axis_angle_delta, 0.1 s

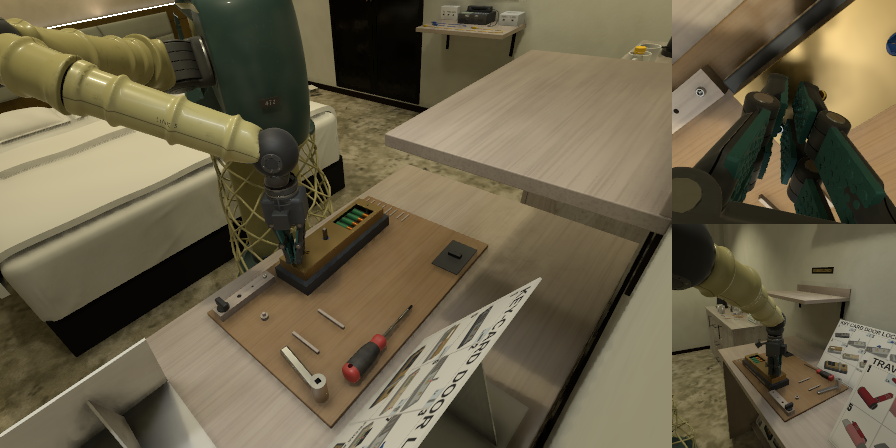R 690 -128 87, 0 0 -100, 51 86 0, 8. Base. Camera 1304 -265 620, -74 29 -61, 42 90 -9

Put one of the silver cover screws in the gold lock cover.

position: 0.5 0.5 0.0; rotation: 0.00 0.00 -1.00 25.5; gripper: 0.0
base: 0.0 0.0 0.0
